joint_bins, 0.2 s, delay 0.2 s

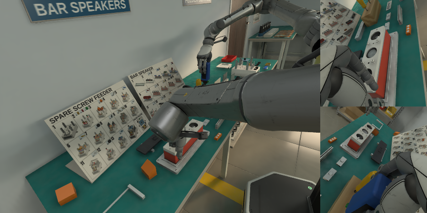R joints 104 76 -104 111 134 -42 -44, 593 -233 223, 0 0 -100, 21 98 0, 36, tips 14 25 134, 26 77 136, 7 77 135, -11 47 60. L joints 86 91 -101 115 129 -38 -55, 534 366 123, 0 0 -100, -33 95 0, 7, tips 16 -34 135, 17 -67 135, 7 -47 80, -11 -43 71. Torso joints 646. Base. Camera 354 772 565, 44 -75 -49, -89 -45 -11

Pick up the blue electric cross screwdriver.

131 130 131 127 129 122 130 51 128 128 128 128 128 128 128 128 128 128 128 128 128 128 128 128 128 128 128 18 128 128 128 128 128 128 128 128 128 128 128 128 128 128 128 128
